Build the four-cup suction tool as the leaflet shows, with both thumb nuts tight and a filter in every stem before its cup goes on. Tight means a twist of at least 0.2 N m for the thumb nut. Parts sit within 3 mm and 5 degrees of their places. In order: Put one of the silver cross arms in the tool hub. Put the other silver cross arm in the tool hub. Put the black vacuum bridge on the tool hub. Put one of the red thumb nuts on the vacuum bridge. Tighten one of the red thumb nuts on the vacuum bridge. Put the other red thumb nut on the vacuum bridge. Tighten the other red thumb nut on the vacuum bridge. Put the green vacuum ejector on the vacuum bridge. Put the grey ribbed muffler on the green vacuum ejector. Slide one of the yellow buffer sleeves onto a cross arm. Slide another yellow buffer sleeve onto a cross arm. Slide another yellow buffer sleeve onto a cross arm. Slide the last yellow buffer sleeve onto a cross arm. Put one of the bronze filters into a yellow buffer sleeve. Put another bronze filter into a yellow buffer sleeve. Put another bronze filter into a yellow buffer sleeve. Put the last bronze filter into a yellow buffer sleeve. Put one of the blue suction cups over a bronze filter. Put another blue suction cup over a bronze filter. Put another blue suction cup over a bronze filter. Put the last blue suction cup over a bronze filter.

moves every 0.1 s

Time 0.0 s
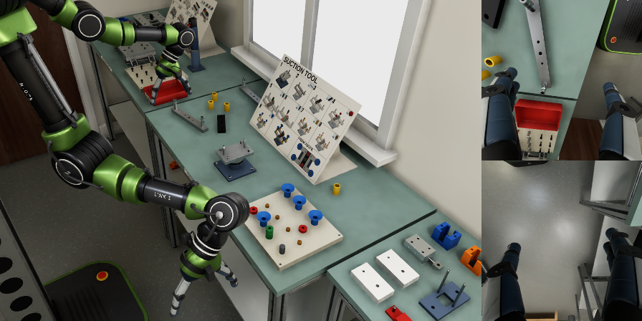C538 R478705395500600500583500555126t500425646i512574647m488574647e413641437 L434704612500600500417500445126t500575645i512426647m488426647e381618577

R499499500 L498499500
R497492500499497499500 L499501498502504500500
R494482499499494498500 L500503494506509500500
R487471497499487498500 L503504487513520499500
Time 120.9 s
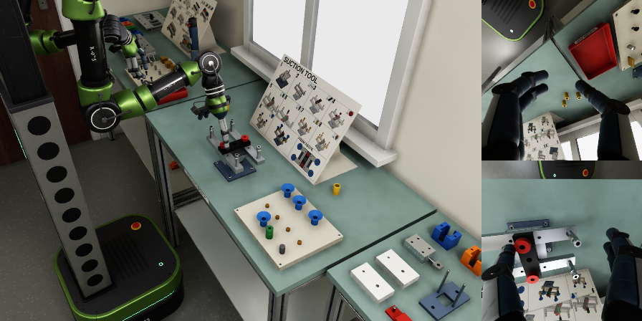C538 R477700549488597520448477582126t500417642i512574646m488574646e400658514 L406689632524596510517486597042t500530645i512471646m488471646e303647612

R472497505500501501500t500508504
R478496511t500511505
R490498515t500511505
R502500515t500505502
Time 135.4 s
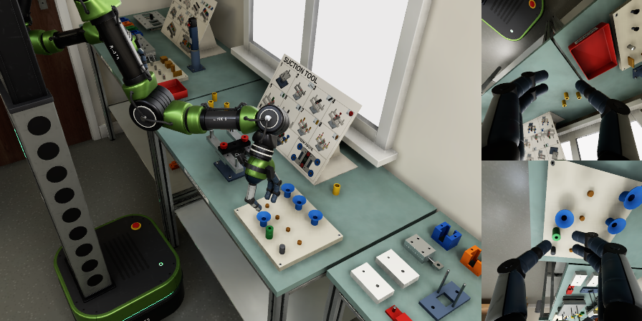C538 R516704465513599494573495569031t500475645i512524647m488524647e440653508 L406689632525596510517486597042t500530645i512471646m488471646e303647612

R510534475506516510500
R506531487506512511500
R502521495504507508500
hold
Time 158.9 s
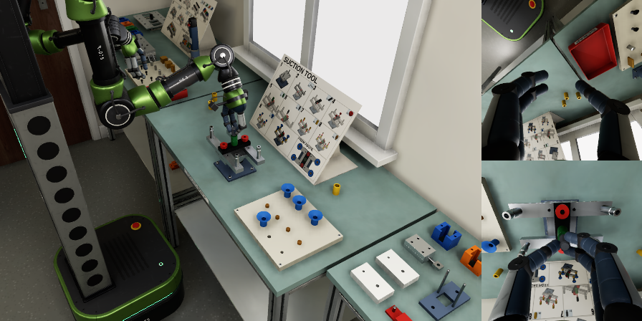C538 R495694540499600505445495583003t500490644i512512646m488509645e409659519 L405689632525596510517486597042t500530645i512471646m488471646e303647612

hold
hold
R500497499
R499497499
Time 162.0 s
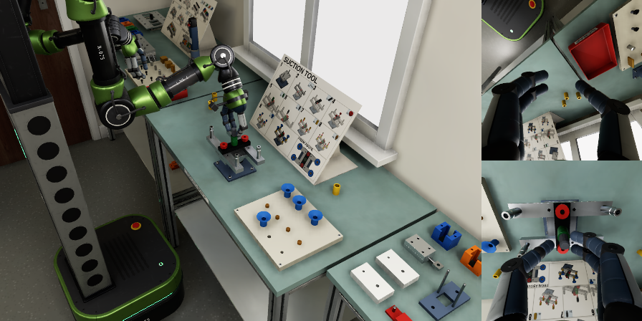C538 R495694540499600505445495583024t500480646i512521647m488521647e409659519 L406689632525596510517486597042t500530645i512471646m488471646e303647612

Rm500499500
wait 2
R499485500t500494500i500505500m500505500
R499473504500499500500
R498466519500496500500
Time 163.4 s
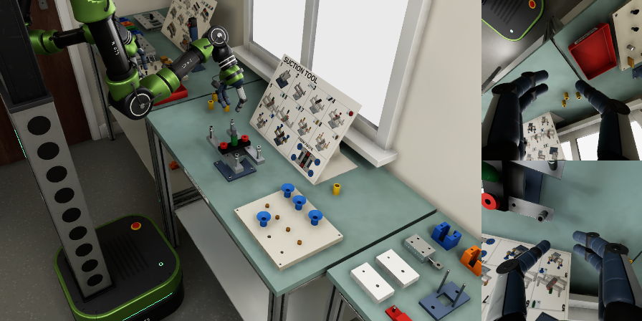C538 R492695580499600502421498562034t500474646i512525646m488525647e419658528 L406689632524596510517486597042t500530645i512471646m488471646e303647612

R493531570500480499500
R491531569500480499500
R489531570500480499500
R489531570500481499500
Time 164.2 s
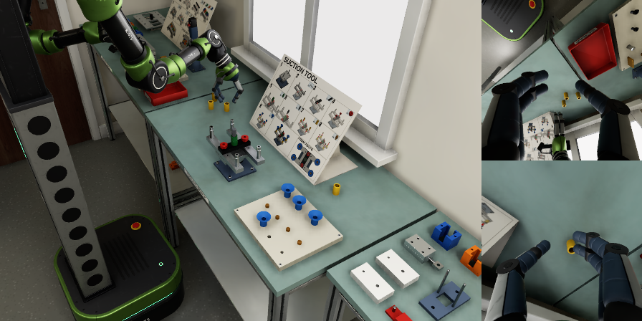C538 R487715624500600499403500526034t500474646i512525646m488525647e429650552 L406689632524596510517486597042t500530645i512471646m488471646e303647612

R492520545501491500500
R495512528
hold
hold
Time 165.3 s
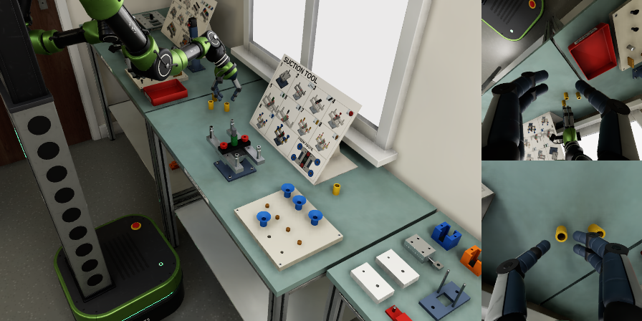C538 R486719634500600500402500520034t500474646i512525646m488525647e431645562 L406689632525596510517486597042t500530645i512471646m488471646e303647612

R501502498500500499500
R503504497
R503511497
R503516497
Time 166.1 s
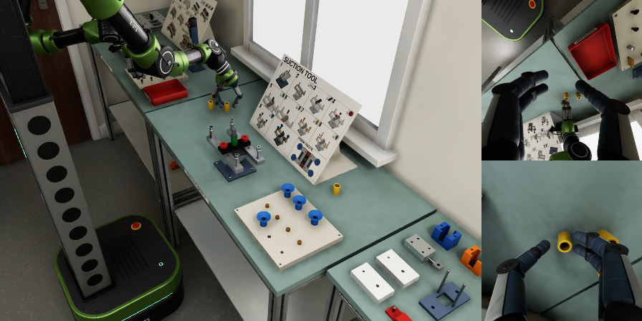C538 R487727633500600500402500520034t500474646i512525646m488525647e432644564 L406689632525596510517486597042t500530645i512471646m488471646e303647612

hold
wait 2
Rt500504500i500496500m500496500
Rt500505500i500495500m500495500
Rt500505500m500495500
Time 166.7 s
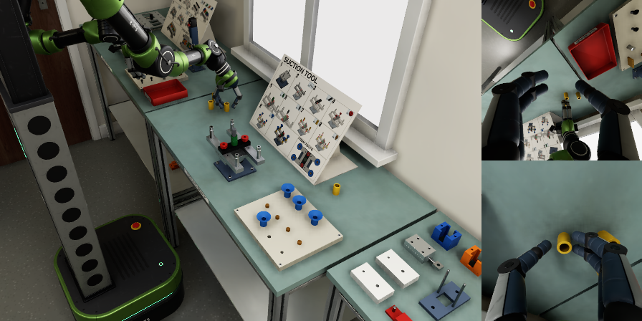C538 R487728633500600500402500520029t500476646i512523646m488523647e433644564 L406689632525596510517486597042t500530645i512471646m488471646e303647612

Rt500505500i500495500m500495500
Rt500505500i500495500m500495500
R500499499t500505500m500495500
Rt500505500i500495500m500495500
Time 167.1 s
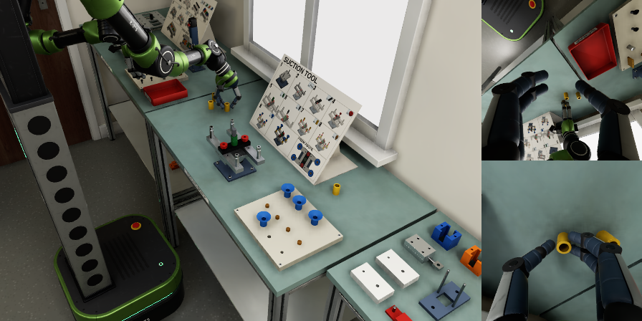C538 R487728633500600500402500520018t500482646i512517646m488517647e433644564 L406689632525596510517486597042t500530645i512471646m488471646e303647612

Rt500505500i500495500m500495500
Rt500503500i500495500m500495500
Rt500503499i500499499m500498499
Rt500507497i500496498m500494498
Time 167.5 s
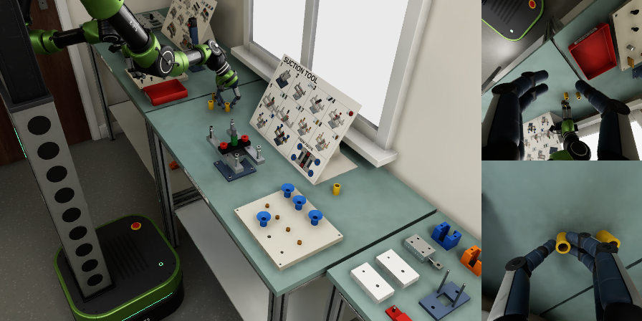C538 R487728633500600500402500520013t500484646i512514647m488515647e433644564 L406689632525596510517486597042t500530645i512471646m488471646e303647612

Rt500512495i500493497m500491496
Rt500513494i500491497m500489496
Ri500490497
hold
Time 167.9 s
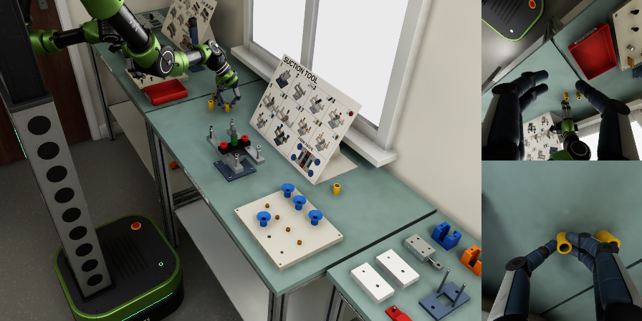C538 R487728633500600500402500520011t500487645i512514646m488514647e433644564 L406689632525596510517486597042t500530645i512471646m488471646e303647612

Rm500488495
Ri500490496
hold
hold
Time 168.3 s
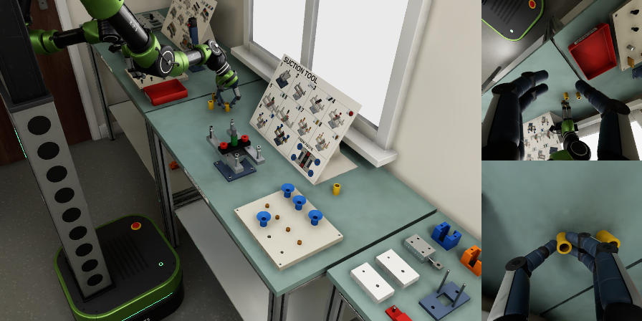C538 R487728633500600500402500520010t500487645i512514646m488514647e433644564 L406689632525596510517486597042t500530645i512471646m488471646e303647612

R500488497
R500476494
R500464482
R501459468
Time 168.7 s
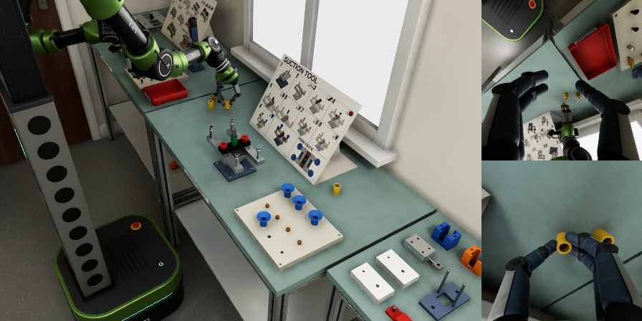C538 R487722632501600500402500520010t500486645i512514646m488514647e431646561 L406689632525596510517486597042t500530645i512471646m488471646e303647612

R503461453500499501500
R504465444
R506468439500500502500
R506470438
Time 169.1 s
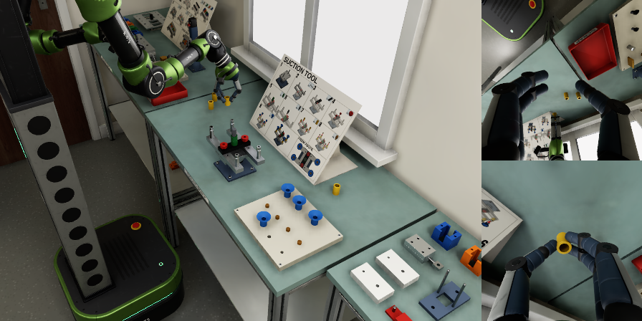C538 R488711617500600500402500520010t500486645i512514646m488514647e426653546 L405689632525596510517486597042t500530645i512471646m488471646e303647612

R507469438
R507468437500500501500
R508467437500500502500
R508467437
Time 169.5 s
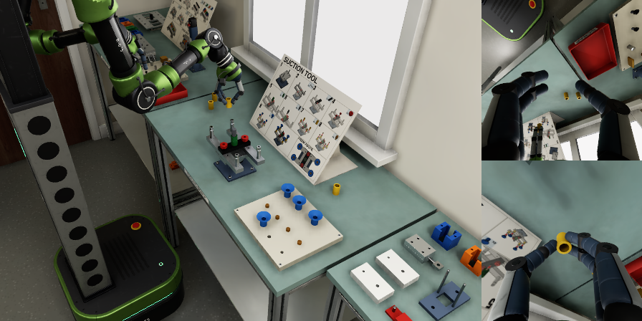C538 R490701597498600501402498520010t500486645i512514646m488514647e421657533 L406689632525596510517486597042t500530645i512471646m488471646e303647612

R508468437
R507468437499500501500
R507471438
R506477442500500501500
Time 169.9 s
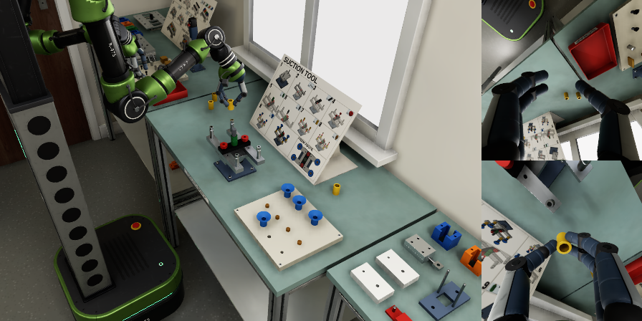C538 R492691577497600501402496520010t500486645i512514646m488514647e415658524 L406689632525596510517486597042t500530645i512471646m488471646e303647612

R504494455
R502509471500500501500
R501514485
hold
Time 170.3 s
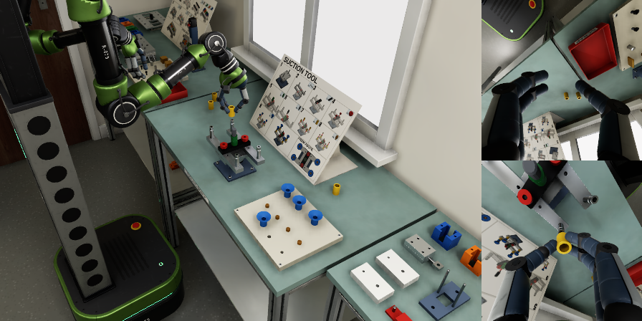C538 R493691566495600502402495520010t500486645i512514646m488514647e411659520 L406689632525596510517486597042t500530645i512471646m488471646e303647612

hold
hold
hold
Rt500511496
hold
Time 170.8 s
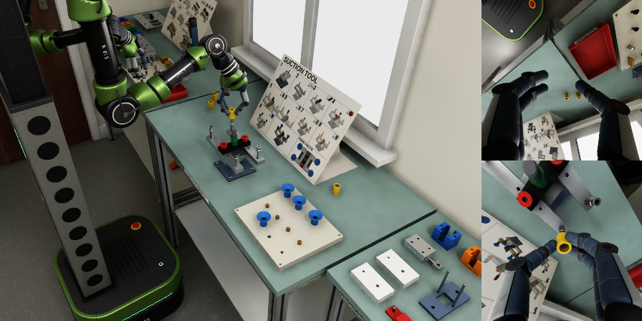C538 R493692565495600501402495520010t500486645i512514646m488514647e411659520 L406689632525596510517486597042t500530645i512471646m488471646e303647612

hold
R499501499
R499503499500500501500
R500505499
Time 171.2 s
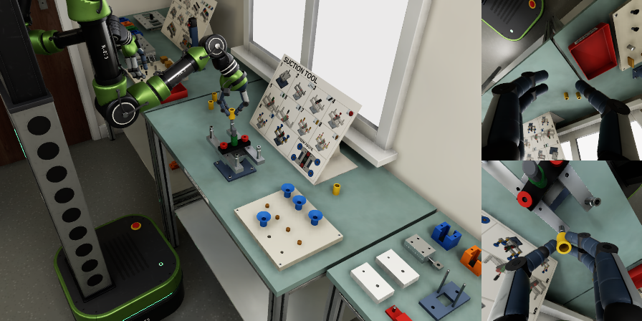C538 R493692565495600501402495520010t500486645i512513646m488514646e411659520 L406689632525596510517486597042t500530645i512471646m488471646e303647612

R500506499
R500507499
R499508500
R498509500
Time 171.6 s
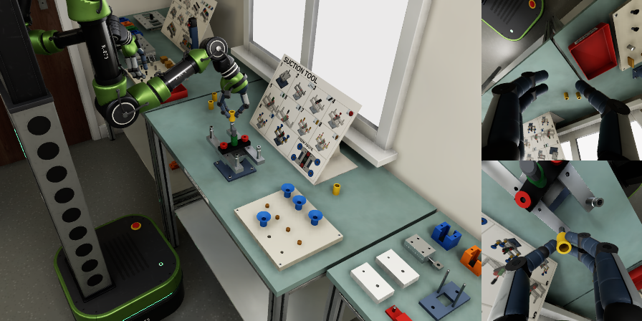C538 R493695565495600501402494520010t500486645i512513646m488514646e411659520 L406689632525596510517486597042t500530645i512471646m488471646e303647612

R498508500
R499507499
R499507499
R500507499
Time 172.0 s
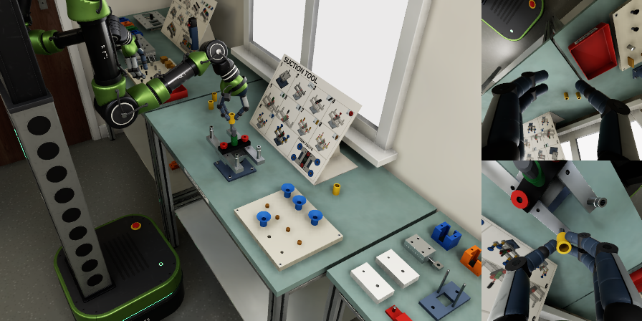C538 R493697565495600501402494520010t500486645i512513646m488514646e410659519 L406689632525596510517486597042t500530645i512471646m488471646e303647612

R500507499
R500507499
R500507499
R500507499
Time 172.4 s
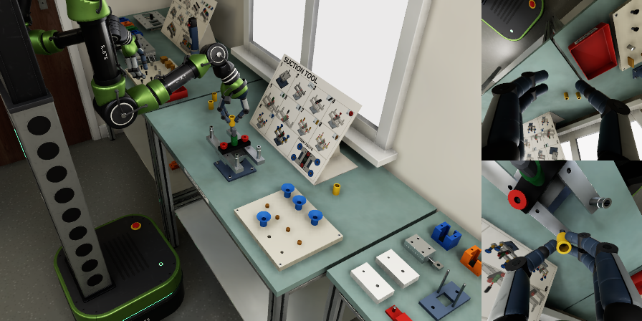C538 R493700565495600501402494520010t500486645i512513646m488514646e410659519 L406689632525596510517486597042t500530645i512471646m488471646e303647612

R500507499
R500508499
R500508499
R500508499
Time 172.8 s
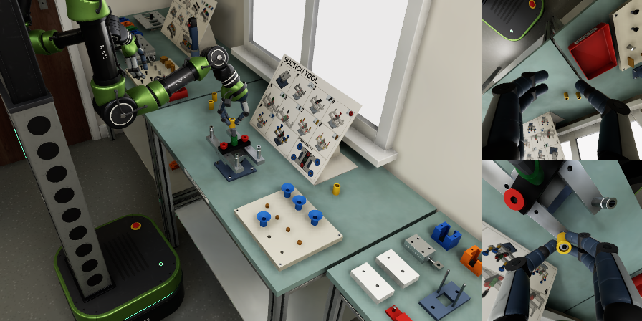C538 R493702565494600501402494520010t500486645i512513646m488514646e410659519 L406689632525596510517486597042t500530645i512471646m488471646e303647612

R500508499
R499508499
R499507499
R499507499
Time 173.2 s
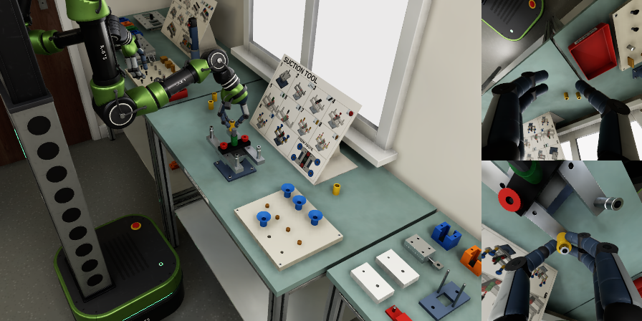C538 R493705565494600501402494520010t500486645i512513646m488514646e409659519 L406689632525596510517486597042t500530645i512471646m488471646e303647612

R499506499
hold
hold
Rt500510497
Rt500505498i500496498m500495498
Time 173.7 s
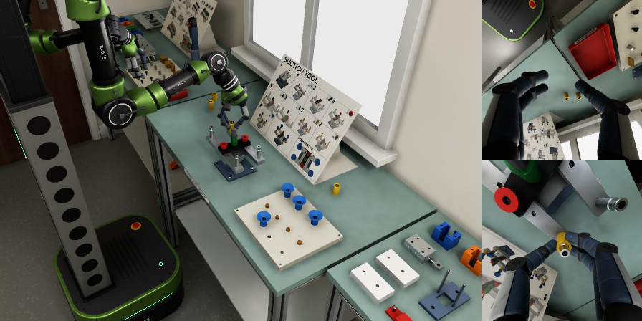C538 R493706565495600501402495520011t500486645i512514646m488514646e409659518 L406689632525596510517486597042t500530645i512471646m488471646e303647612

Rt500500499i500501500m500501500
Rt500498500i500502500m500502500
Rt500497500i500503500m500503500
Rt500496500i500504500m500503500
Rt500492500i500507500m500507500
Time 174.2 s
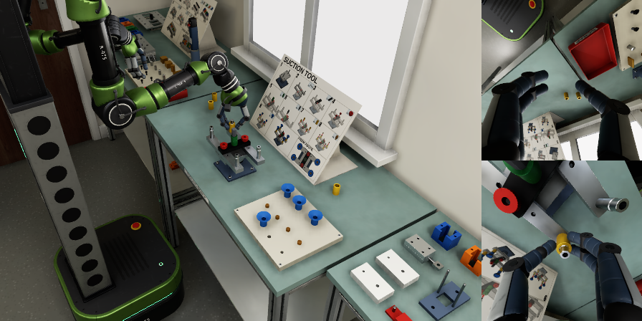C538 R493706565495600501402494520018t500482645i512517646m488518647e409659518 L406689632524596510517486597042t500530645i512471646m488471646e303647612

hold
Rt500495501
hold
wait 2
R499486499t500498500i500503501m500502500
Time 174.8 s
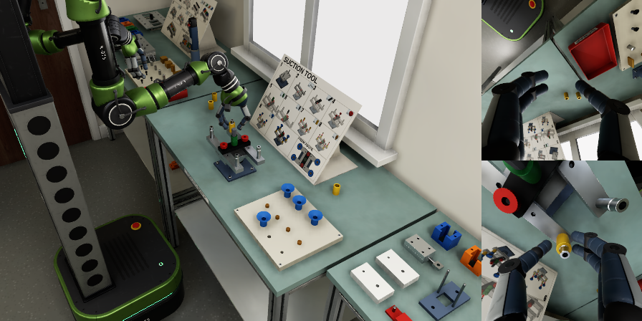C538 R493706565495600501402494520030t500476646i512522646m488523647e409659518 L406689632525596510517486597042t500530645i512471646m488471646e303647612

R499472501
R496455509i500502500
R492448521i500501500
R487462539
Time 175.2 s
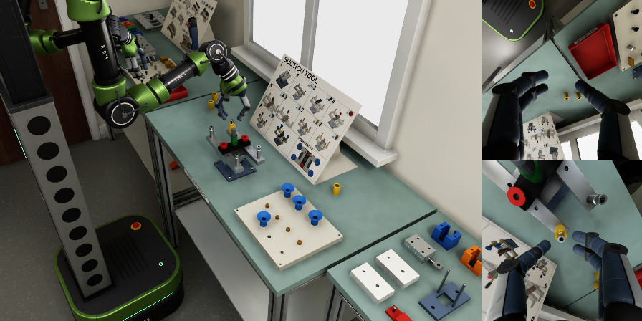C538 R492695567495600501402495520034t500474646i512525647m488525647e411659520 L406689632525596510517486597042t500530645i512471646m488471646e303647612

R483484553500500499500
R480507561
R479521563500500499500
R479528563500500499500
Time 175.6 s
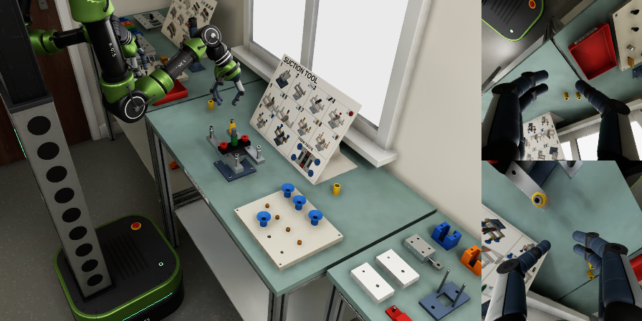C538 R487693585496600501402496520034t500474646i512525647m488525647e416658526 L406689632524596510517486597042t500530645i512471646m488471646e303647612

R479531564500500499500
R479531565500500499500
R479531566500500498500
R478532565
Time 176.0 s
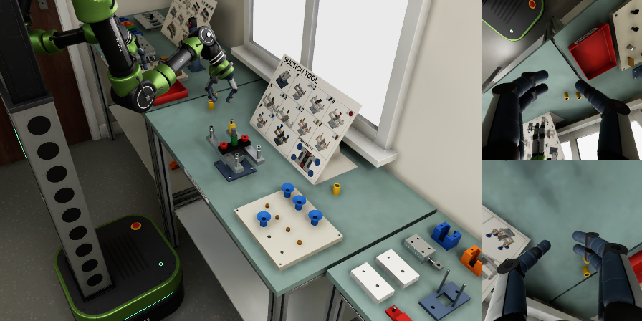C538 R482704606497600500402497520034t500474646i512525647m488525647e421656537 L406689632524596510517486597042t500530645i512471646m488471646e303647612

R476533563
R475532562501500499500
R476530560501500499500
R479525552
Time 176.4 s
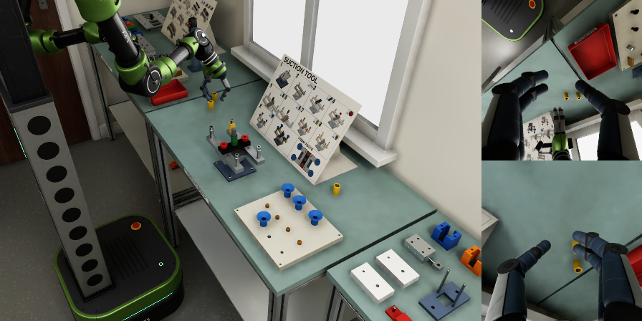C538 R475714626499600499402499520034t500474646i512525647m488525647e424652551 L406689632525596510517486597042t500530645i512471646m488471646e303647612

R483520542501500499500
R489512526
R494506513
hold
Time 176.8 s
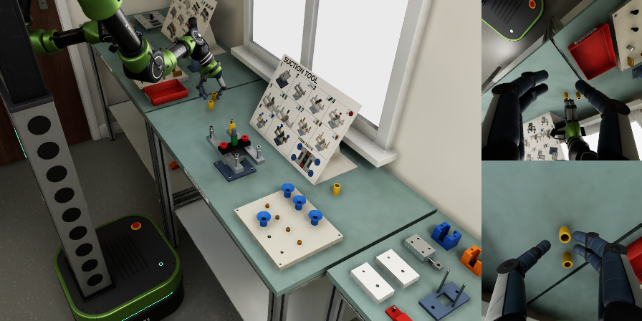C538 R471720638500600500402500520034t500474646i512525647m488525647e425647561 L406689632525596510517486597042t500530645i512471646m488471646e303647612

hold
hold
hold
hold
hold
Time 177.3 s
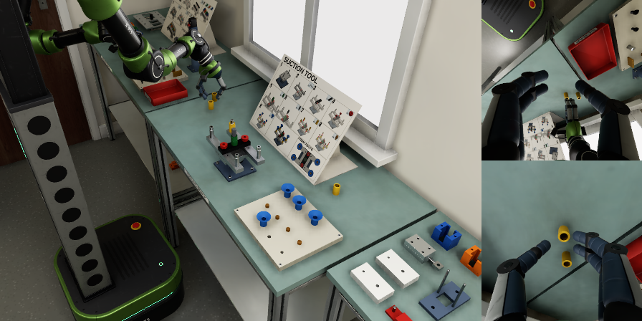C538 R471720638500600500402500520034t500474646i512525647m488525647e425647562 L406689632525596510517486597042t500530645i512471646m488471646e303647612

hold
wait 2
R500508499
R499517499
R499523499
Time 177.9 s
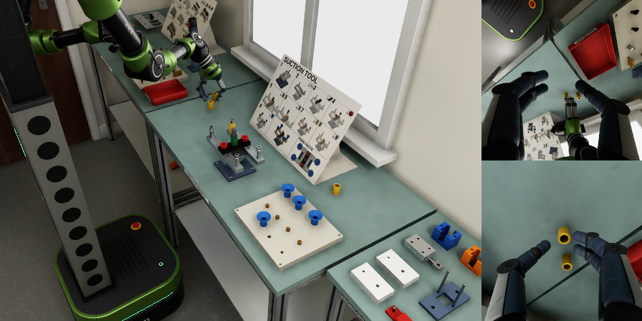C538 R471723638499600500402499520034t500474646i512525647m488525647e425647562 L406689632525596510517486597042t500530645i512471646m488471646e303647612

R500522499
R500515499
R500508499500500499500
hold
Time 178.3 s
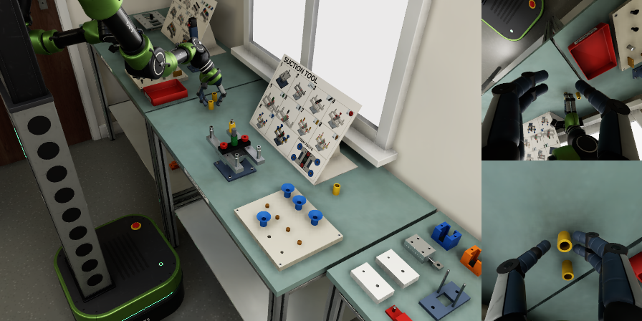C538 R471728638500600500402500520034t500474646i512525647m488525647e426646564 L406689632525596510517486597042t500530645i512471646m488471646e303647612

hold
R500499499
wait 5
Rt500505500i500495500m500495500
R500499499
